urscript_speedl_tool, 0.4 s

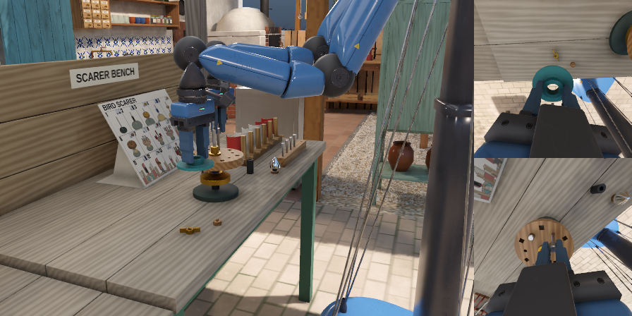R -62 271 1286, 0 100 0, 88 0 47, 15. L -99 259 941, 0 100 0, 60 0 80, 40. Base. Camera 464, 0 27 96, 100 2 0

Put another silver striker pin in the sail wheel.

speedl(in_tool([-0.002, 0.000, 0.026, 0.00, 0.00, 0.00]), a=5) # right
rq_move(235) # right
speedl(in_tool([0.000, 0.000, 0.000, 0.00, 0.00, 0.00]), a=5) # left
rq_move(175) # left
set_base([0.000, 0.000, 0.000])
